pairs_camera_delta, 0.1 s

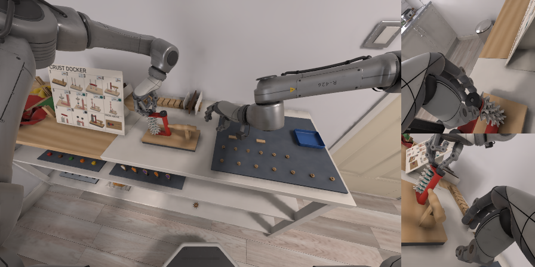R 53 -41 589, -28 41 87, -62 -77 16, 40, tips 14 23 134, 26 79 135, 7 79 136, -11 43 71. L -218 -96 609, 0 70 72, 80 -43 42, 19, tips 15 -32 134, 27 -69 135, 7 -65 134, -11 -46 60. Base. Head 0 46. Camera 529, 0 -70 -72

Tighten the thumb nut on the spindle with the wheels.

R: position x=+0 y=+0 z=+0 rotation rx=+0.0 ry=+0.0 rz=+0.0 grip=+1 thumb thumb_x=+0 thumb_y=-1 thumb_z=+0 ring ring_x=+0 ring_y=+0 ring_z=+0 | L: position x=+0 y=+0 z=+0 rotation rx=+0.0 ry=+0.2 rz=+0.2 grip=-1 thumb thumb_x=+0 thumb_y=+1 thumb_z=+0 index index_x=-1 index_y=+0 index_z=+0 middle middle_x=+1 middle_y=-1 middle_z=+0 ring ring_x=+0 ring_y=+0 ring_z=+0 | base forward=+0 left=+0 turn_left=+0.0 | head pan=+0.1 tilt=+0.0
